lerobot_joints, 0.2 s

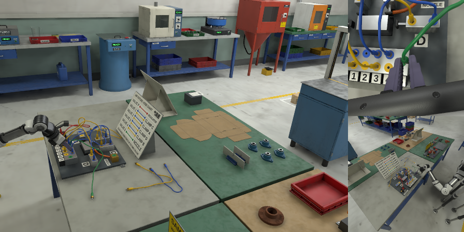R joints -92 59 77 116 -44 -86 -33, 710 307 132, 51 23 -83, 38 -93 -2, 12. Torso joints 684. Base. Camera 691 -1183 1003, 35 83 -43, 93 -36 5
{"j1.pos": -92.0, "j2.pos": 58.6, "j3.pos": 76.8, "j4.pos": 116.2, "j5.pos": -44.4, "j6.pos": -86.3, "j7.pos": -33.1, "grip.pos": 11, "t1.pos": 684.5, "forward.pos": 0.0, "left.pos": 0.0, "turn_left.pos": 0.0}

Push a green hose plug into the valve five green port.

{"j1.pos": -93.6, "j2.pos": 56.5, "j3.pos": 78.3, "j4.pos": 112.8, "j5.pos": -42.9, "j6.pos": -83.5, "j7.pos": -31.6, "grip.pos": 0, "t1.pos": 684.3, "forward.pos": 0.1, "left.pos": 0.0, "turn_left.pos": 0.0}
